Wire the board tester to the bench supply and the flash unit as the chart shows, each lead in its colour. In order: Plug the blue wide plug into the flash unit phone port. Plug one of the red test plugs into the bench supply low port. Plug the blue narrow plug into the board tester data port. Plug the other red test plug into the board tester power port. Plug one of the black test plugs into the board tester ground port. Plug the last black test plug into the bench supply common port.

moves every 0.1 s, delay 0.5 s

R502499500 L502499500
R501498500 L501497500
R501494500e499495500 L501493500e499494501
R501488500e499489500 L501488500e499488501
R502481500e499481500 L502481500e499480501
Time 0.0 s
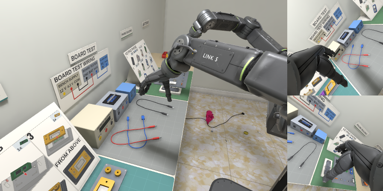C531 R550570469500600500419500558081t513490603i518589604m503589605r489590602l476588586e638540484 L507576375500600500581500442081t513510603i518411604m503410605r489410602l476412586e558532292

R502475500e499476500 L502475500e500475501
R502469500e499473499 L502469500e500472502
R502467500e499472499 L502467500e500472502
R502469500e499473499 L501469500e500472502
R501472500e499474500 L501472500e500473501
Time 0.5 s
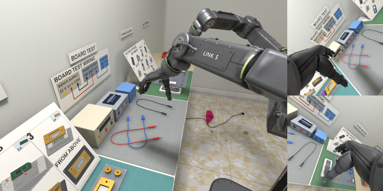C531 R549568469500600500419500558081t513490603i518589604m503589605r489590602l476588586e638538484 L507575375500600500581500442081t513510603i518411604m503410605r489410602l476412586e558530292

R501473500e499475500 L501473500e499473501
R501473500e499474500 L502473500e499473501
R502473500e499474500 L502472500e499473501
R502474500e499474500 L502474500e499473501
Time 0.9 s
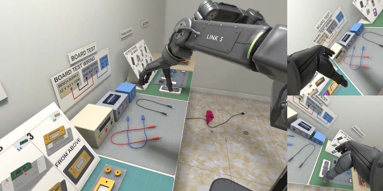C531 R550559469500600500419500558081t513490603i518589604m503589605r489590602l476588586e638530484 L508565375500600500581500442081t513510603i518411604m503410605r489410602l476412586e558522292

R502474500e499474500 L502473500e499473501
R501473500e499474500 L502473500e499473501
R501473500e499474500 L501473500e499473501
R502472500e499474500 L501472500e500472501
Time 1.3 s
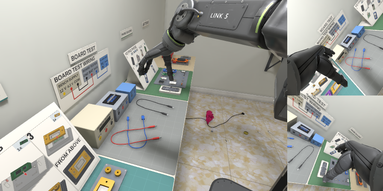C531 R549549469500600500419500558081t513490603i518589604m503589605r489590602l476588586e638520484 L507556375500600500581500442081t513510603i518411604m503410605r489410602l476412586e558512293

R502473500e499474500 L501473500e500473501
R502473500e499474500 L502473500e500473501
R502473500e499474500 L502473500e499473501
R502472500e499473500 L502472500e499473501
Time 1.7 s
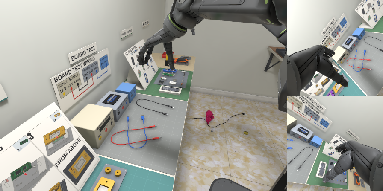C531 R550540469500600500419500558081t513490603i518589604m503589605r489590602l476588586e638511484 L508546375500600500581500442081t513510603i518411604m503410605r489410602l476412586e558503292

R502474500e499474500 L502473500e499473501
R501478500e499476501 L502477499e499474501
R501484500e499481501 L502484500e498479501
R502490500 L501490500
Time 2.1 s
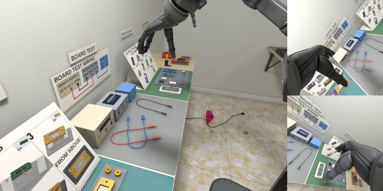C531 R550531469500600500419500558081t513490603i518589604m503589605r489590602l476588586e638502484 L507537375500600500581500442081t513510603i518411604m503410605r489410602l476412586e559494293

L501496500
R502498500
hold
L502498500
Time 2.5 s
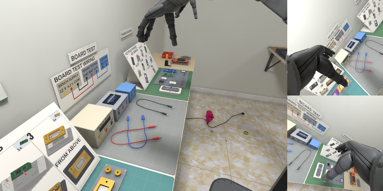C531 R550522469500600500419500558081t513490603i518589604m503589605r489590602l476588586e638493484 L508529375500600500581500442081t513510603i518411604m503410605r489410602l476412586e558485292

hold
hold
B501499498
B507495492
B515489483
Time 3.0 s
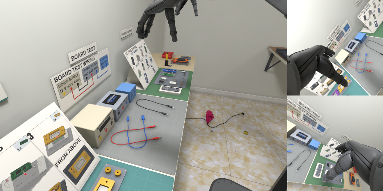C531 R550520469500600500419500558081t513490603i518589604m503589605r489590602l476588586e639490484 L507527375500600500581500442081t513510603i518411604m503410605r489410602l476412586e558482292

B524481473
B533475463
B540469455
B545464448
B548461443
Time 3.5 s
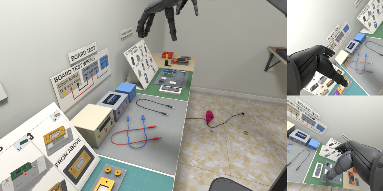C531 R551519472500600500420500559081t513490603i518589604m503589605r489590602l476588586e639490486 L507526378500600500580500441081t513510603i518411604m503410605r489410602l476412586e557482295

B550459441
B550459440
B550460441
B547462445
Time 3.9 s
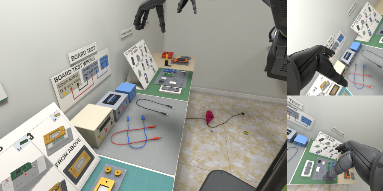C531 R558520502500600500427500568081t513490603i518589604m503589605r489590602l476588586e647490502 L504526414500600500573500432081t513510603i518411604m503410605r489410602l476412586e545482321

B543465450
B537470456
B531476464
B523483474
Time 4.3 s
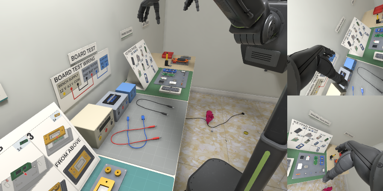C531 R577520543500600500440500580081t513490603i518589604m503589605r489590602l476588586e664490527 L508527466500600500560500420081t513510603i518411604m503410605r489410602l476412586e532482365

B514490485
hold
hold
hold
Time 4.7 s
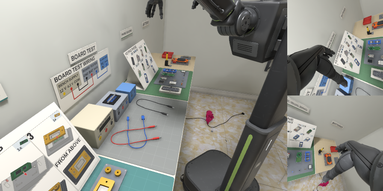C531 R597521574500600499452500588081t513490603i518589604m503589605r489590602l476588586e682490546 L518527508500600499548499412081t513510603i518411604m503410605r489410602l476412586e527482406

hold
hold
hold
hold
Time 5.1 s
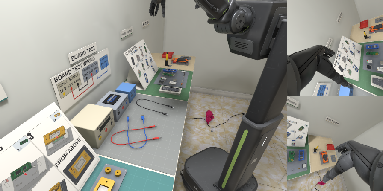C531 R604520582500600500456500590081t513490603i518589604m503589605r489590602l476588586e689490552 L522526518500600499544499410081t513510603i518411604m503410605r489410602l476412586e527482420

hold
hold
hold
hold
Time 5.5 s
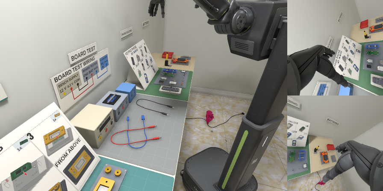C531 R603520581500600500456500590081t513490603i518589604m503589605r489590602l476588586e688490552 L521526517500600500545500410081t513510603i518411604m503410605r489410602l476412586e527482420

hold
hold
hold
Li501500500r500511501l500503502
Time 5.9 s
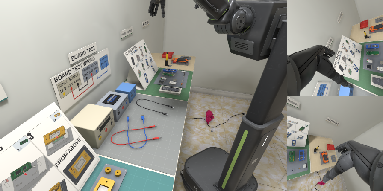C531 R603520581500600500456500590081t513490603i518589604m503589605r489590602l476588586e688490552 L521526517500600500545500410081t513510603i518411604m503410605r489410602l476412586e527482420

Lm501500500r500539494l501520506
Li502500500m502500500r501552474l505547495
Lr502541458l506551471
Lr502519461l504533461
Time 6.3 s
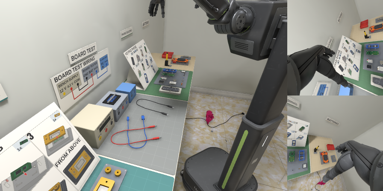C531 R603520581500600500456500590081t513490603i518589604m503589605r489590602l476588586e688490552 L521526518500600500545500410081t513510603i518411604m503410605r489410602l476412586e527482420

Lr501504478l501509470
Ll500500489
Lt500499500m500501500
L501502494500498500500r500500499l501500498
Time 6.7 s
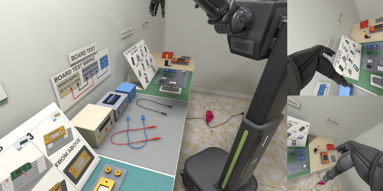C531 R603520581500600500456500590081t513490603i518589604m503589605r489590602l476588586e688490552 L521526517500600500545500410081t513510603i519411604m505410605r491457588l479447589e527482420

L499507487500496500500i500501500r500500499
L497512479500493500500t500499500m500501500
L496516473500492500500t500498501i500502501m500502500l500500499
L495518469500490500500m500502500
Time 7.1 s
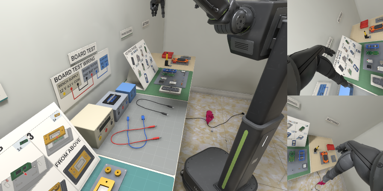C531 R603520581500600500456500590081t513490603i518589604m503589605r489590602l476588586e688490552 L521526517500600500545500410081t513511603i520411604m505410605r492466557l482468553e527482420

L495521467500489500500t500497501i500503501m500503500
L494523465499488500500
L494526463499488500500i500501500m500501500
L494528461499487500500t500498500m500501500e505524470
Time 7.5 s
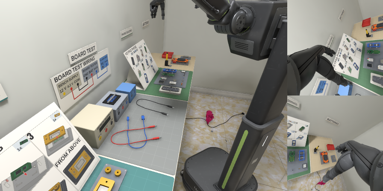C531 R603520581500600500456500590081t513490603i518589604m503589605r489590602l476588586e688490552 L520529513500600500549500413081t513509603i520412604m505412605r492466556l482468551e527484417

L494529459499486501500t500490502i500504501m500505501r500500499l500499499
L493531456499485501500t500497500i500503500m500503500r500500499
L492532455499484501500t500491501i500505501m500505500l500500499
L492534454499484500500t500505499i500498500m500500499
